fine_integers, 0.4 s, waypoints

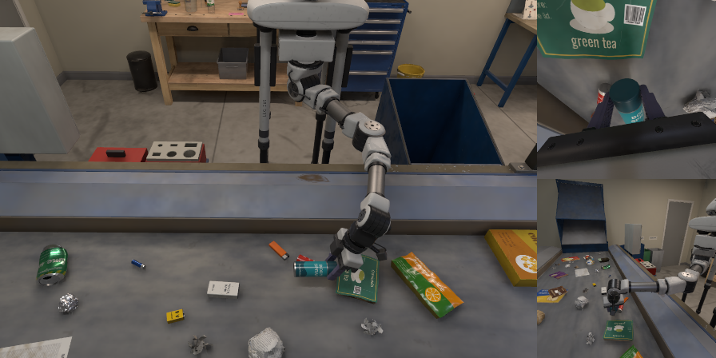R 903 53 912, 1 -36 -93, 100 2 1, 43. Base. Camera 1462 -135 1756, -75 0 -67, -1 100 1
90343,5277,91151,20001,20291,-3697,4346,0,0,0

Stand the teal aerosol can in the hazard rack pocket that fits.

83848,-890,99688,25157,17686,-1324,3389,-7,-23,0
